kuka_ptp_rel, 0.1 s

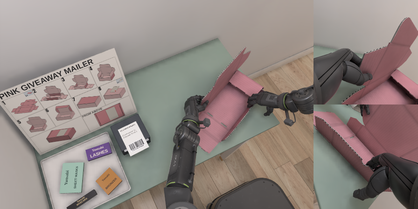R joints 88 31 -125 111 28 -44 85, 473 -46 828, 1 1 -100, 86 51 1, 58, tips 13 4 104, 18 75 105, 3 75 105, -11 75 102, -24 79 90. L joints 57 55 -89 89 40 9 97, 580 151 892, 12 -89 -45, -99 -9 -9, 0, tips 13 -32 104, 17 -43 105, 4 -42 105, -10 -38 102, -24 -40 92. Torso joints 734. Base. Camera 296 489 1738, 38 -17 -91, -43 -90 0

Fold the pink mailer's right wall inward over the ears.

R: PTP_REL {A1 -0.25, A2 -0.82, A3 0.01, A4 1.06, A5 -0.70, A6 -2.58, A7 2.63}
R: GRIP(58.2)
